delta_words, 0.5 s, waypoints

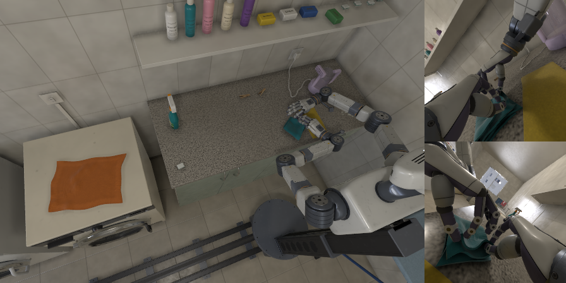R 631 1148 737, -49 83 -26, -73 -56 -39, 44, tips 25 34 126, 20 50 122, 4 136 116, -15 132 110, -34 116 93. L 686 1147 681, -31 83 46, 46 56 -69, 22, tips 25 -35 126, 21 -51 123, 4 -93 126, -12 -94 122, -28 -95 107. Base. Camera 1196, 9 90 42, 100 -10 0

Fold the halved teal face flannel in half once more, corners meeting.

R left 1 down 2 away 4 close 16t500504498i500495498m500500500r500500500l501500501 L right 1 down 16 away 3 tipaway 0 close 15t500496499i500504499m500500500r500500500l500500500
